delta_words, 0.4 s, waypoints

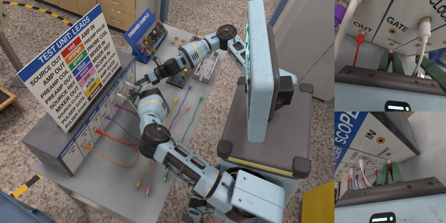R -61 923 801, -81 59 -6, 33 53 78, 13. L -88 963 738, -57 66 50, 37 -34 87, 13. Base. Camera 1895, 9 82 56, 99 -10 0

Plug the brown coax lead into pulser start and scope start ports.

R left 2 down 1 close 13 L down 10 away 3 ccw 1 close 13 B500500500
